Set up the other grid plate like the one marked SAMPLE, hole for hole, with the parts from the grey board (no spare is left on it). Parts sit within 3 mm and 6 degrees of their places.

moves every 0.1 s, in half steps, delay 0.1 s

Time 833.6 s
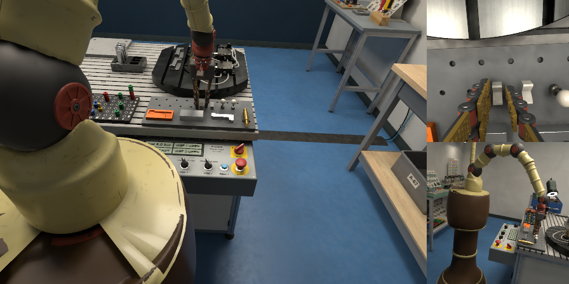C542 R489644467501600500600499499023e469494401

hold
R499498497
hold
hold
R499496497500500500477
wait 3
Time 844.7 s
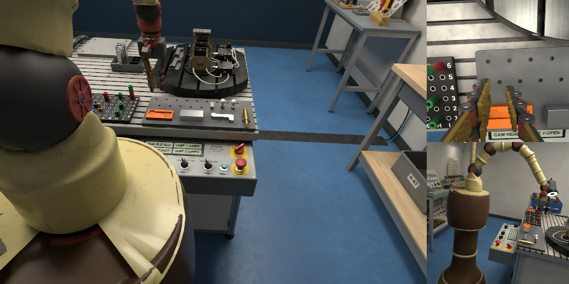C542 R447627469501600500600499499022e445481397

R616498492
R619498491
R616496492
R612494492501498498500
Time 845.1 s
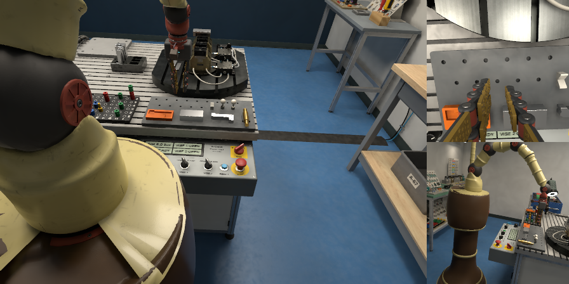C542 R471627468500600500600500499022e457482396

R603494491
R590496492
R572500493
R549508497
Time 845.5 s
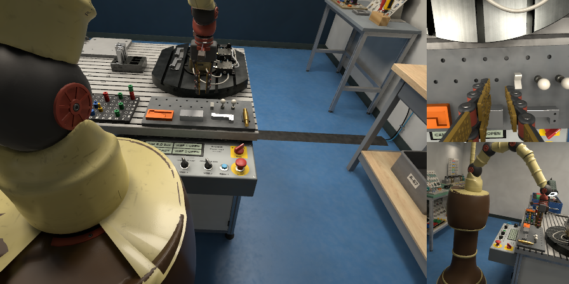C542 R492627468500600500600500500022e469484395

R531514498
R517522496
R508524497
R502524496
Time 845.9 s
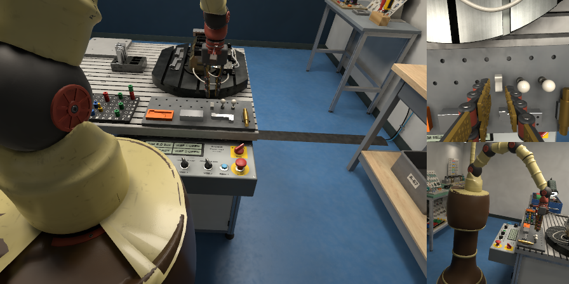C542 R500630467501600500600499500022e473487396

R499520497
R499514497
R497510497
R497508497
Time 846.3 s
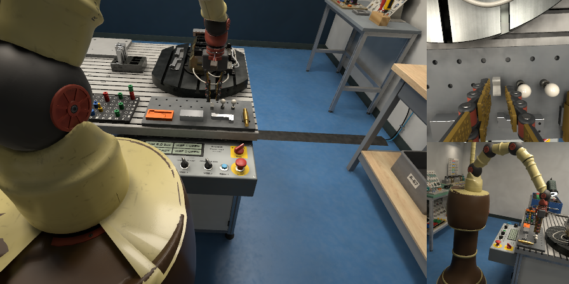C542 R501635467501600500600499500022e474490398

R497506497
R499504497
R499502497
hold
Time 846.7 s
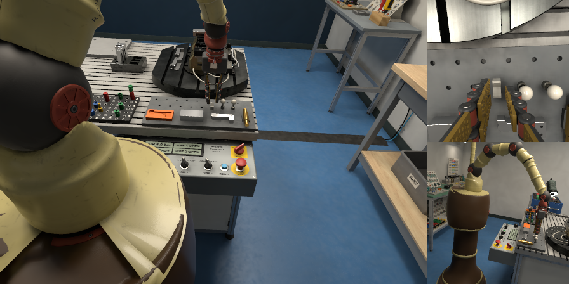C542 R501637467501600500600499500022e474491398

hold
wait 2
R497496497
R495496496
hold
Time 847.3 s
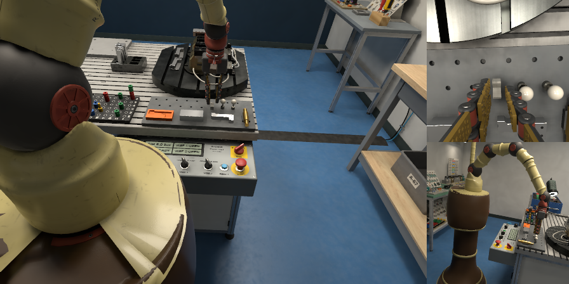C542 R501637467501600500600499500022e474492399

R494496498
hold
hold
hold
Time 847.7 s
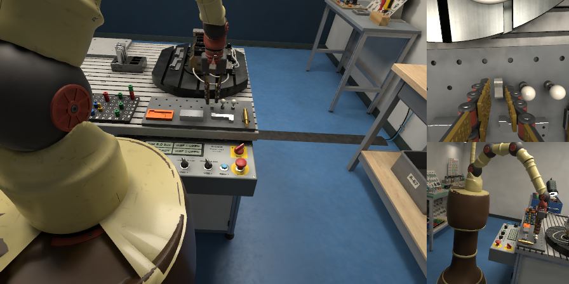C542 R500637467501600500600499500022e474491399

R502500496
R502504496
R500510494500502500500
R500514496
R500516496
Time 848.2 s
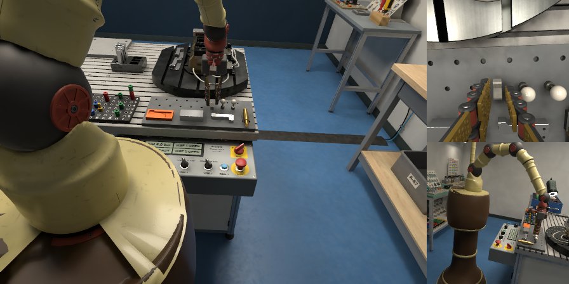C542 R500639467501600500600499499022e474492399

R501514498500500500500
R499512497
R499508497
R497506497
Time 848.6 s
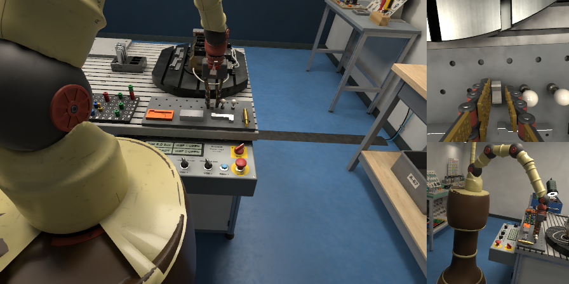C542 R501643467501600499600499499022e475495400

R499502497
R497502497
R499500497
hold
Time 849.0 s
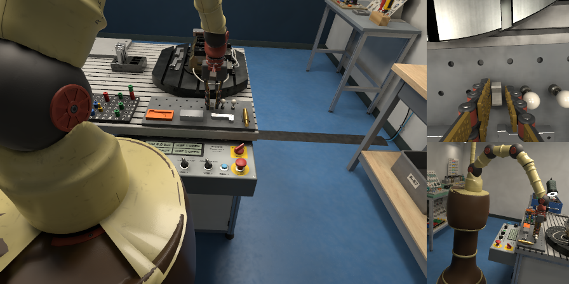C542 R501644467501600500600499499022e475496401

hold
hold
R499496497500500500478
hold
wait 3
